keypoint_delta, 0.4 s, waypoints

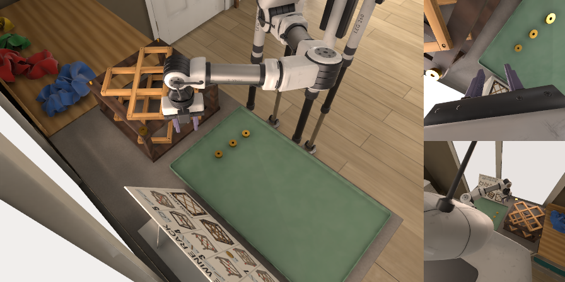R -106 747 537, -1 100 0, 99 1 12, 43. Base. Camera 934, -3 84 54, 100 4 0

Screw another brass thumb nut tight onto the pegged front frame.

R557548501526500465480499535 B500500500
